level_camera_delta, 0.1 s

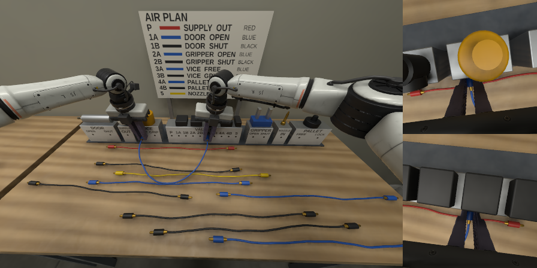R 27 397 430, -12 98 16, 99 12 -3, 14. L -259 397 438, 1 99 16, 100 0 -3, 14. Base. Head 0 41. Camera 455, 0 66 75, 100 0 0

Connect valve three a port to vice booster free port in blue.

R500500499500500500486 L500499498500500500486
